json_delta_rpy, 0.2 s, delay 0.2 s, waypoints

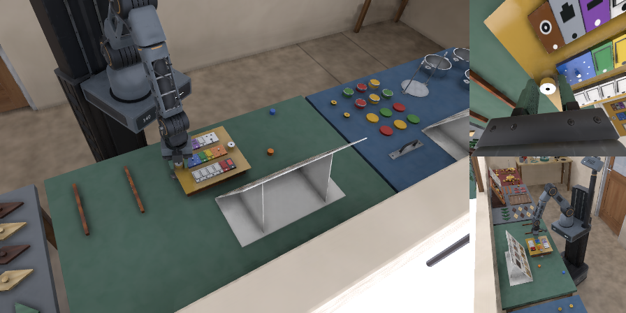R 384 -105 73, 0 0 -100, 69 72 0, 36. Base. Camera 878 -543 919, -33 53 -78, 80 59 6

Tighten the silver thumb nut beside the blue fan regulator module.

{"arm": {"position": {"x": 0.1, "y": 0.6, "z": -0.2}, "rotation": {"roll": 0.0, "pitch": 0.0, "yaw": 0.1}, "grip": 0.21}}
